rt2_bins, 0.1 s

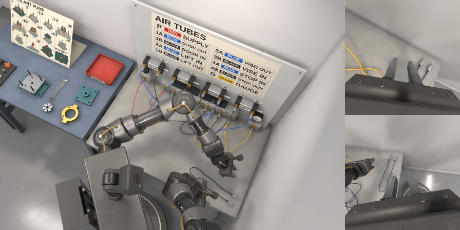R 408 -118 279, 43 -21 -88, -43 -90 0, 28. L 623 -11 102, 47 -31 -83, -50 -86 3, 28. Base. Camera 110 -330 1692, 18 40 -90, 94 -32 5

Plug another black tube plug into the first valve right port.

0 128 128 128 128 128 128 190 120 116 120 129 129 108 189 128 128 128
